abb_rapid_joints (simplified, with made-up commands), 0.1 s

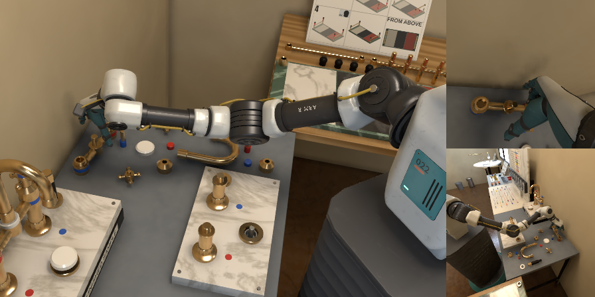R joints 37 42 62 5 -78 52, 495 -660 76, 0 0 -100, 33 -94 0, 72, tips 16 -12 123, 15 106 124, 6 44 74, -10 40 66, -22 40 59. Torso joints 311. Base. Camera 701 304 938, -39 -62 -69, -88 46 8
MoveAbsJ [36.8,41.8,62.3,5.5,-78.2,52.1], v10, fine, tool0;
g_MoveTo 72.4;
Set_thumb [15.5,-12.4,122.9];
Set_index [15.3,106.0,123.6];
Set_middle [6.0,43.8,74.4];
Set_ring [-9.8,40.0,66.2];
Set_little [-21.6,39.5,59.5];
Set_torso [310.7];
Set_base [0.0,0.0,0.0];

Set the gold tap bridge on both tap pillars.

MoveAbsJ [37.6,41.3,61.2,4.3,-78.4,53.1], v50, fine, tool0;
g_MoveTo 57.8;
Set_thumb [15.5,1.6,124.9];
Set_index [15.3,94.0,125.6];
Set_middle [6.3,43.8,75.0];
Set_ring [-9.8,39.9,66.2];
